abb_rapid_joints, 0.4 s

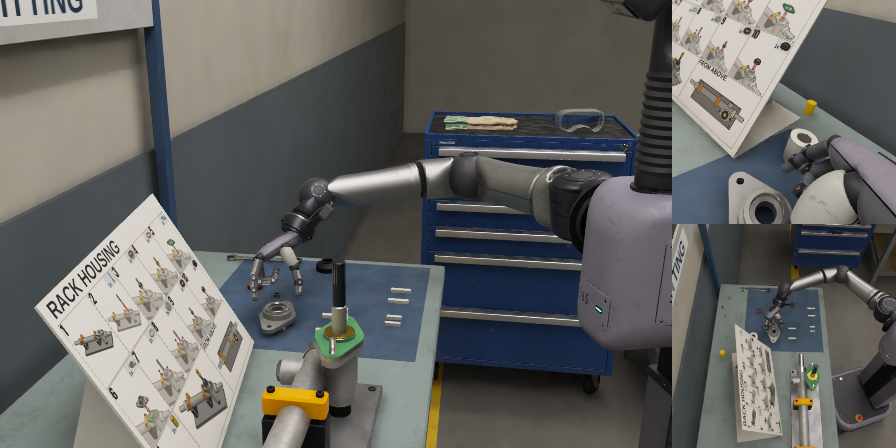R joints 81 75 93 78 -56 -49 -6, 550 -321 57, -5 53 -85, 100 9 0, 43, tips 13 2 104, 13 77 105, 5 37 63, -8 34 56. Torso joints 733. Base. Camera 593 850 572, -12 -94 -31, -99 13 -1
MoveAbsJ [81.0,74.8,93.2,78.4,-55.8,-49.0,-5.7], vmax, fine, tool0;
g_MoveTo 42.7;
Set_thumb [13.2,1.6,104.2];
Set_index [12.7,77.2,105.3];
Set_middle [5.3,36.6,62.8];
Set_ring [-8.3,33.6,55.8];
Set_torso [732.6];
Set_base [0.0,0.0,0.0];

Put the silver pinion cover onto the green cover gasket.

MoveAbsJ [78.3,73.7,91.8,77.3,-53.5,-45.7,-8.9], vmax, fine, tool0;
g_MoveTo 41.0;
Set_thumb [13.2,2.8,104.2];
Set_index [12.7,75.6,105.3];
Set_middle [5.3,36.6,62.9];
Set_ring [-8.3,34.4,55.1];
Set_base [0.2,0.0,0.0];
